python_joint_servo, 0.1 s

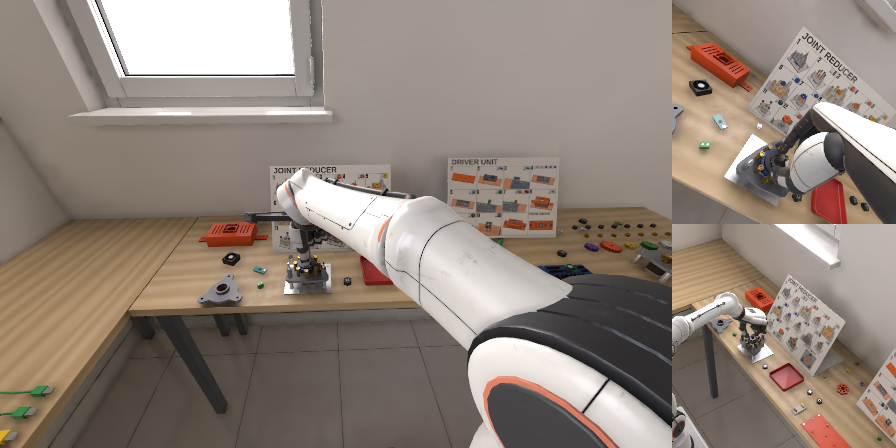R joints -26 -2 108 -36 49 26, 583 212 112, 1 0 -100, 100 0 1, 13, tips 22 42 177, 22 91 178, 9 62 106, -14 57 93, -30 55 85. Torso joints 280. Base. Camera 30 153 586, 83 -4 -56, -5 -100 0
arm.servo_j([-0.454, -0.041, 1.885, -0.631, 0.856, 0.460])
arm.gripper.move(0.013)
arm.move_thumb(0.022, 0.042, 0.177)
arm.move_index(0.022, 0.091, 0.178)
arm.move_middle(0.009, 0.062, 0.106)
arm.move_ring(-0.014, 0.057, 0.093)
arm.move_little(-0.030, 0.055, 0.085)
torso.move(0.280)
base.move(0.000, 0.000, 0.000)

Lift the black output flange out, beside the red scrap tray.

arm.servo_j([-0.454, -0.041, 1.885, -0.631, 0.856, 0.461])
arm.gripper.move(0.008)
arm.move_thumb(0.022, 0.048, 0.177)
arm.move_index(0.023, 0.086, 0.178)
arm.move_middle(0.009, 0.062, 0.105)
arm.move_little(-0.030, 0.056, 0.084)
